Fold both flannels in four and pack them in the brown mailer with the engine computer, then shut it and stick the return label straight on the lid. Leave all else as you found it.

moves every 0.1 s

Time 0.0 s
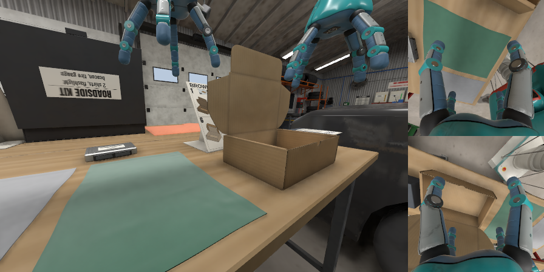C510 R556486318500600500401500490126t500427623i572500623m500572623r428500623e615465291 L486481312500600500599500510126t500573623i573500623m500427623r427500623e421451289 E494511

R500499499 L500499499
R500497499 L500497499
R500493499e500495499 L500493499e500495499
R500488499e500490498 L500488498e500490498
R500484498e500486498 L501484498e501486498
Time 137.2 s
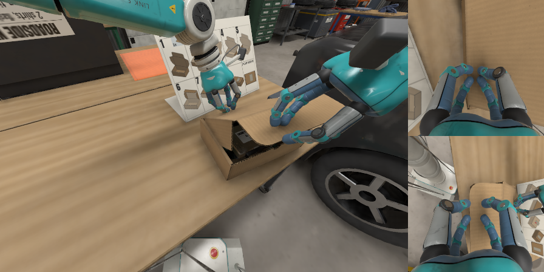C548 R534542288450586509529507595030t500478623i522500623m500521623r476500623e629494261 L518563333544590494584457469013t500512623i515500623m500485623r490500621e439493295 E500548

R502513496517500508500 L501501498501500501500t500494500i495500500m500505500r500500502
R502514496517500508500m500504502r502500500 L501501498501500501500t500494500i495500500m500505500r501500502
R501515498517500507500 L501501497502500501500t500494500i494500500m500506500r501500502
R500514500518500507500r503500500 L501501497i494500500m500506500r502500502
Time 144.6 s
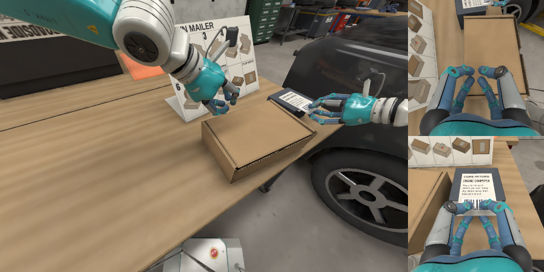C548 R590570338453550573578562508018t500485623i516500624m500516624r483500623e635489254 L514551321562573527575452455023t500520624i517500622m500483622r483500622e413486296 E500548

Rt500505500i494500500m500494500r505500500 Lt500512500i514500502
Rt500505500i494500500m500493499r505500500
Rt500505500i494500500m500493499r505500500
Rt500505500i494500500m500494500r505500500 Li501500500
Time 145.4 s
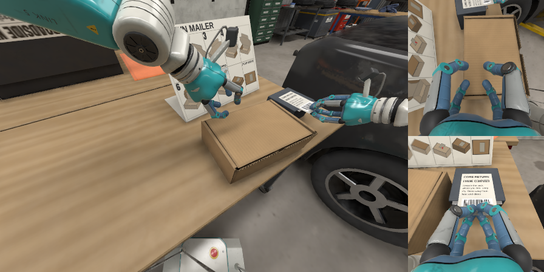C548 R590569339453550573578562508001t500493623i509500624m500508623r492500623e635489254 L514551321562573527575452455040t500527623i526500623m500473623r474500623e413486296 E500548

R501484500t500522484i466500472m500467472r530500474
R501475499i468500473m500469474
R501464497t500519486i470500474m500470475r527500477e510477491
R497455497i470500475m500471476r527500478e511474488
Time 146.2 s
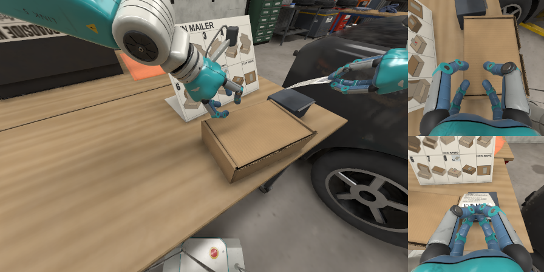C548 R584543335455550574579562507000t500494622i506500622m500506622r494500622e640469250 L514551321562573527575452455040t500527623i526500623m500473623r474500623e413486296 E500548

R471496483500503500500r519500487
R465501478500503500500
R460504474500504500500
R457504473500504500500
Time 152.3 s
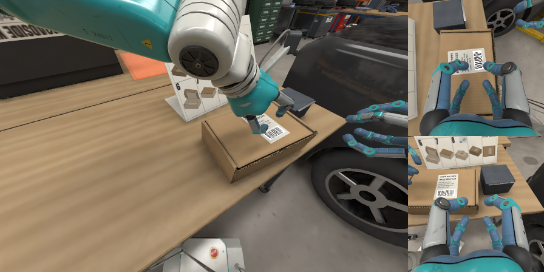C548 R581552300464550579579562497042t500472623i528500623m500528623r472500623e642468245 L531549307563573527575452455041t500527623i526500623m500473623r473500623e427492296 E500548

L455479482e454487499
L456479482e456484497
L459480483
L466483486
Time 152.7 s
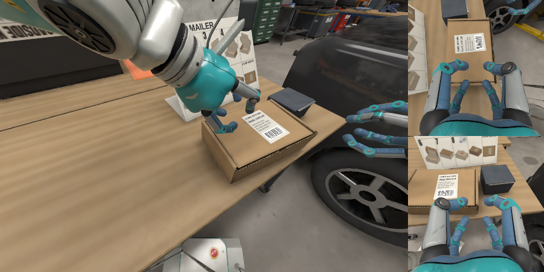C548 R581552300464550579579562497042t500472623i528500623m500528623r472500623e642468245 L511541300563573527575452455040t500527623i526500623m500473623r473500623e408486294 E500548

L475487490
L487493494
hold
hold
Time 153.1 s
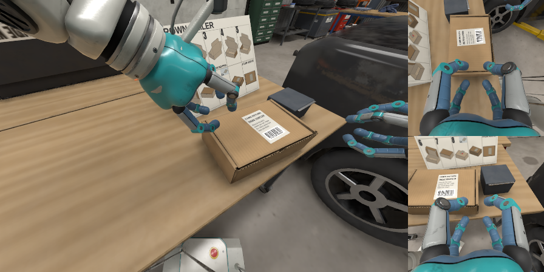C548 R581552300464550579579561497042t500472623i528500623m500528623r472500623e642468245 L505537297563573527575452455040t500527623i526500623m500473623r473500623e401484293 E500548

hold
L512504505
L524511511
L536516515e536511508
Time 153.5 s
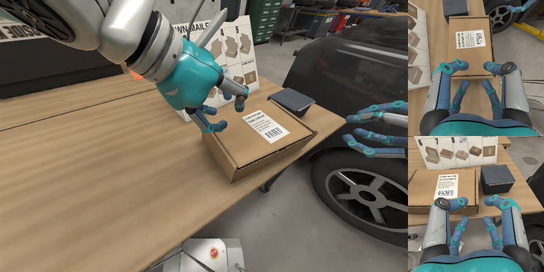C548 R581552300464550579579561497042t500472623i528500623m500528623r472500623e642468245 L510540300563573527575452455040t500527623i526500623m500473623r473500623e406486294 E500548

L543518518e543510508
L545518518e546511505
L544519518e546511502
L542521518
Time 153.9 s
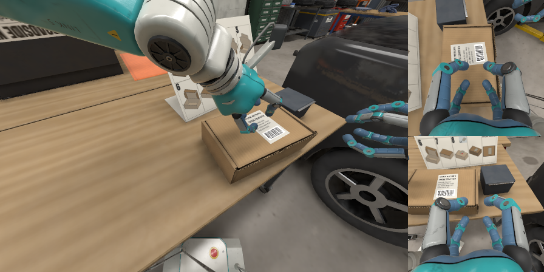C548 R581552300464550579579561497042t500472623i528500623m500528623r472500623e642468245 L529549308563573527575452455040t500527623i526500623m500473623r473500623e426491296 E500548

L539522517
L533523513
L524523509
L513519505
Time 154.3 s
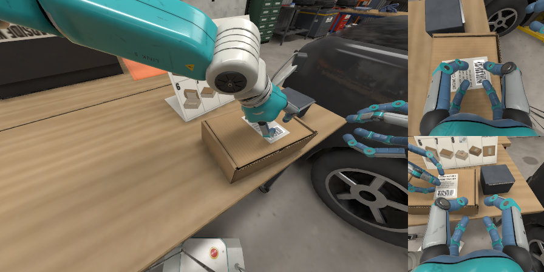C548 R581552300464550579579561497042t500472623i528500623m500528623r472500623e642467245 L543560314563573527575452455040t500527623i526500623m500473623r473500623e442496293 E500548

L505514502
L501507500
hold
L499500499
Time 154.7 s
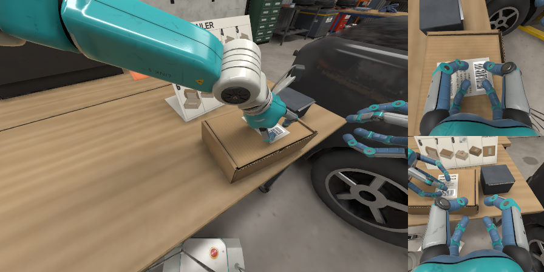C548 R581552300464550579579561497042t500472623i528500623m500528623r472500623e642467245 L545564314563573527575452454038t500527623i526500623m500475623r474500623e445499291 E500548

L497500499m500498501r499500500
L496500499
L495500499m500497501
L495499499m500496501r498500501
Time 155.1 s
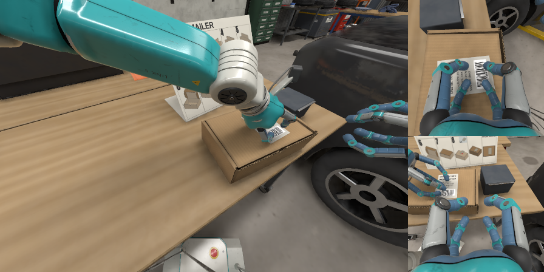C548 R581552300464550579579561497042t500472623i528500623m500528623r472500623e642468245 L544564314563573527575452454037t500527623i526500623m500476623r475500623e443499292 E500548

L495499499m500495501
Lm500494501r497500501
hold
Lm500494501
Lr497500501
Lm500494502
L498500500m500493502r496500501
L498501500
L498502500
L497500500m500493502
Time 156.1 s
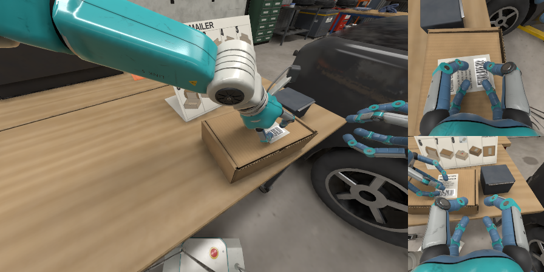C548 R581552300464550579579561497042t500472623i528500623m500528623r472500623e642468245 L543564314563573527575452454038t500527623i526500623m500475622r474500623e442499292 E500548

L496490499m500492502r496500501
L493479498r496500501
L485471493m500499501r499500500e480483509
L475471487m500504499r502500499
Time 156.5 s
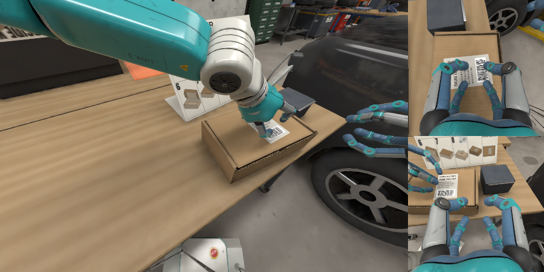C548 R581552300464550579579562497042t500472623i528500623m500528623r472500623e642468245 L539557313563573527575452455045t500527623i526500623m500468624r471500624e437495294 E500548

L467473482m500505499
L462477480
L460480480r501500500
L460481481e460489498
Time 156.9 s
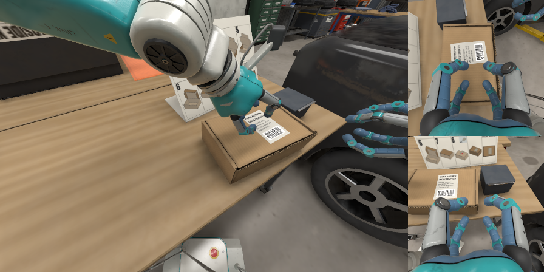C548 R581552300464550579579562497042t500472623i528500623m500528623r472500623e642468245 L524547305563573527575452455041t500527623i526500623m500473623r473500623e420491295 E500548

L462479481e462486497
L464478481e464485495
L470481484
L478487489
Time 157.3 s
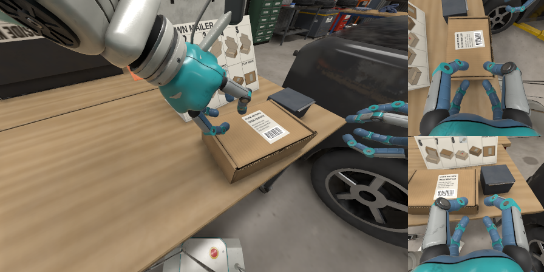C548 R581552300464550579579561497042t500472623i528500623m500528623r472500623e642468245 L508539298563573527575452455040t500527623i526500623m500473623r473500623e404486294 E500548

L489494494
L496497498
hold
hold
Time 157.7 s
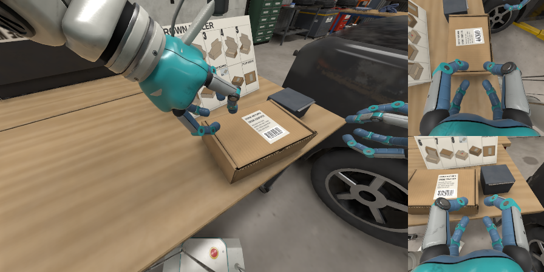C548 R581552300464550579579561497042t500472623i528500623m500528623r472500623e642468245 L505538296563573527575452455040t500527623i526500623m500473623r473500623e401485293 E500548

hold
hold
hold
hold
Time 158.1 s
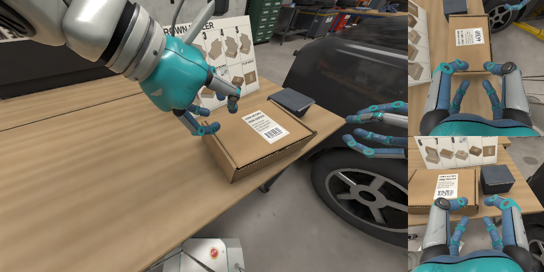C548 R581552300464550579579561497042t500472623i528500623m500528623r472500623e642468245 L505538296563573527575452455040t500527623i526500623m500473623r473500623e401485293 E500548

hold
hold
hold
hold
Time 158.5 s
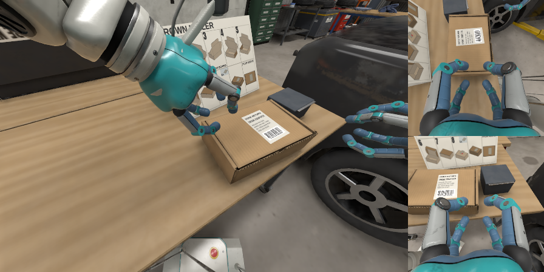C548 R581552300464550579579561497042t500472623i528500623m500528623r472500623e642468245 L505538296563573527575452455040t500527623i526500623m500473623r473500623e401485293 E500548

done
